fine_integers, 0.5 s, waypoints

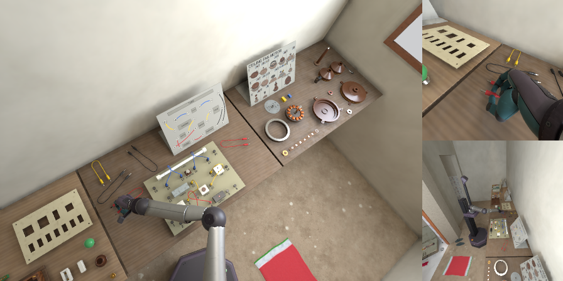R 603 313 33, -21 38 -90, 88 48 0, 1, tips 18 35 106, 19 56 108, 6 45 63, -11 43 56, -22 42 51. Base. Camera 355 14 1323, 35 -20 -91, -31 -95 9
60253,31286,3326,-13918,-23565,-3170,51,1773,3476,10594,1856,5573,10804,639,4481,6308,-1058,4334,5641,-2212,4199,5125,0,0,0

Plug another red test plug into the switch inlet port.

57178,29548,8282,-14796,-25543,-1648,0,1875,4277,10244,2056,4723,10254,637,4485,6347,-1077,4359,5628,-2174,4198,5116,14,-9,0
